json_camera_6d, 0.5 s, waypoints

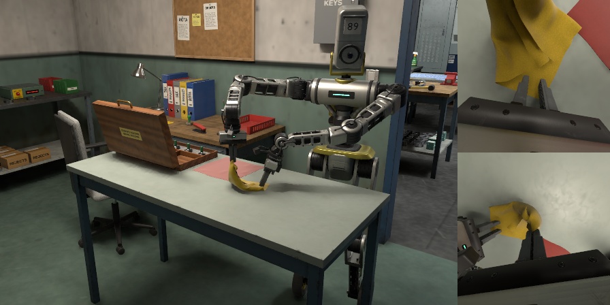R 18 29 1711, 2 95 30, -99 5 -11, 2. L 148 133 1765, -37 87 33, 15 -30 94, 21. Base. Camera 680, -1 -95 -30
{"right": {"position": [0.018, 0.029, 1.711], "rotation": [0.117, 0.299, -0.947, -0.993, 0.050, -0.107], "gripper": 0.002}, "left": {"position": [0.148, 0.133, 1.765], "rotation": [-0.919, -0.393, 0.018, 0.147, -0.302, 0.942], "gripper": 0.021}, "base": [0.000, 0.000, 0.000]}

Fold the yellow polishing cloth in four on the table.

{"right": {"position": [0.017, 0.029, 1.711], "rotation": [0.116, 0.299, -0.947, -0.993, 0.050, -0.105], "gripper": 0.001}, "left": {"position": [0.168, 0.139, 1.755], "rotation": [-0.907, -0.413, 0.085, 0.222, -0.296, 0.929], "gripper": 0.021}, "base": [0.000, 0.000, 0.000]}
